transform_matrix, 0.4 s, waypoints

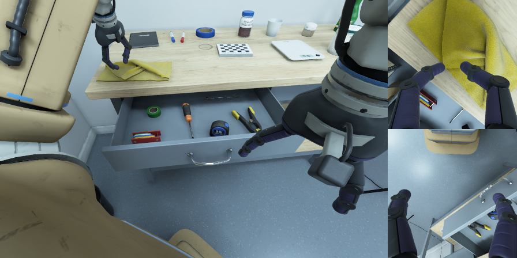R 284 12 258, 0 0 -100, 0 100 0, 126, tips 0 -74 146, 0 74 147. L 387 615 222, 15 28 -95, 99 3 16, 23, tips 0 20 146, 0 -19 146. Camera 98 52 495, 53 42 -74, 62 -79 0
right matrix: -1.000 -0.001 -0.002 0.284 -0.001 1.000 -0.002 0.012 0.002 -0.002 -1.000 0.258; gripper: 0.126; thumb: 0.000 -0.074 0.146; index: 0.000 0.074 0.147
left matrix: -0.077 0.986 0.146 0.387 0.958 0.032 0.285 0.615 0.276 0.162 -0.948 0.222; gripper: 0.023; thumb: 0.000 0.020 0.146; index: 0.000 -0.019 0.146

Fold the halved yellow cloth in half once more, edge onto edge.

right matrix: -1.000 0.000 -0.002 0.284 0.000 1.000 -0.001 0.012 0.002 -0.001 -1.000 0.258
left matrix: -0.205 0.972 0.115 0.379 0.950 0.169 0.263 0.618 0.237 0.163 -0.958 0.173; thumb: 0.000 0.021 0.146; index: 0.000 -0.020 0.147
